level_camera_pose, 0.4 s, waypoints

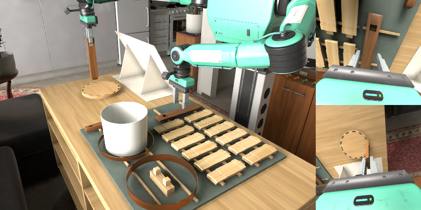R -343 290 1295, -1 100 2, -51 -3 86, 11. L 93 474 945, -1 100 -1, -54 0 84, 51. Base. Camera 541, 0 45 89, 100 0 0
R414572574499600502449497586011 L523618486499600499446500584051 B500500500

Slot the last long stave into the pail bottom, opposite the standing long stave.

R414573573499600502448497585000 L523619486
